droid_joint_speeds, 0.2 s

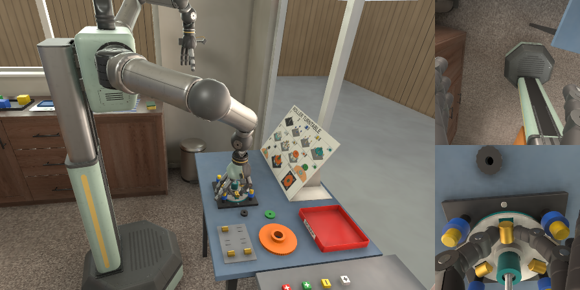R joints 89 60 -120 105 -61 -8 -37, 450 -358 48, 0 -1 -100, -98 18 0, 13, tips 0 -18 144, 23 86 142, 0 13 145, -23 78 145. L joints 152 47 -129 123 -79 38 -115, 421 269 415, 0 0 -100, 0 -100 0, 126, tips 0 76 145, 23 -74 147, 0 -74 147, -23 -74 147. Torso joints 802. Base. Camera 91 -1064 696, 31 82 -48, 94 -34 4

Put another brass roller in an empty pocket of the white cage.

[-0.04, -0.04, 0.00, -0.05, 0.03, 0.00, 0.03, 1.00, 0.000, 0.000, 0.000, 0.000, 0.000, 0.000, 0.000, 0.000, 0.000, 0.000, 0.000, 0.000, 0.00, 0.00, 0.00, 0.00, 0.00, 0.00, 0.00, 0.00, 0.000, 0.000, 0.000, 0.000, 0.000, 0.000, 0.000, 0.000, 0.000, 0.000, 0.000, 0.000, 0.000, 0.000, 0.000, 0.00]
